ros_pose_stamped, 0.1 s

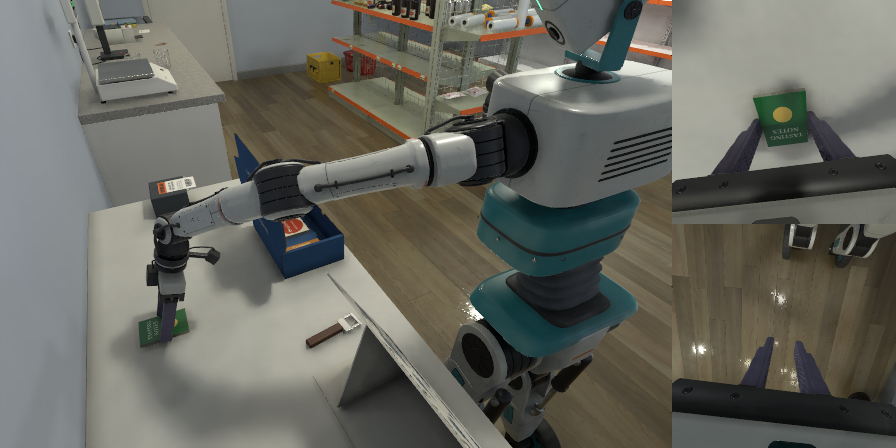R 410 -159 928, -1 -1 -100, 1 100 -1, 34. L 330 797 797, 0 31 -95, -100 0 0, 73. Base. Camera -416 687 1522, 75 -33 -58, -41 -91 -1
right_pose: {position: {x: 0.4103, y: -0.1588, z: 0.9280}, orientation: {x: -0.004, y: -1.000, z: 0.003, w: 0.005}}
right_gripper: {position: 0.0337}
left_pose: {position: {x: 0.3297, y: 0.7965, z: 0.7971}, orientation: {x: -0.699, y: 0.698, z: 0.110, w: 0.111}}
left_gripper: {position: 0.0730}
base: {forward: 0.0000, left: 0.0000, turn_left: 0.000}

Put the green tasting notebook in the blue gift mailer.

left_pose: {position: {x: 0.3307, y: 0.7899, z: 0.8151}, orientation: {x: -0.699, y: 0.698, z: 0.110, w: 0.111}}
left_gripper: {position: 0.0682}
base: {forward: 0.0003, left: 0.0000, turn_left: 0.000}
